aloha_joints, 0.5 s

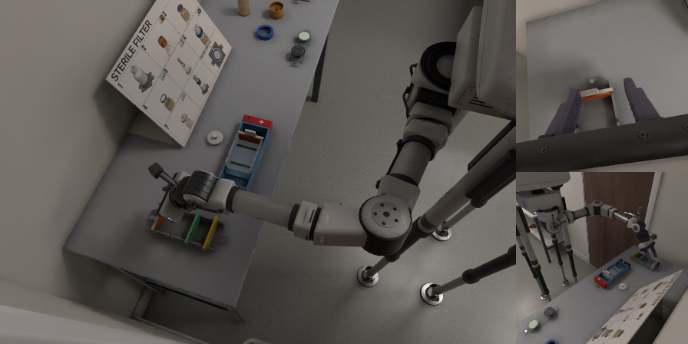R joints -85 96 96 88 85 44 -3, 806 376 897, 64 0 -77, 0 -100 1, 57. Torso joints 587. Base. Camera 424 632 1778, 18 -41 -89, -95 -32 -4
[-1.492, 1.677, 1.679, 1.539, 1.488, 0.770, -0.055, 0.52, 0.587, 0.000, 0.000, 0.000]

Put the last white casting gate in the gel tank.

[-1.454, 1.639, 1.674, 1.425, 1.457, 0.781, 0.041, 0.52, 0.587, 0.000, 0.000, 0.000]
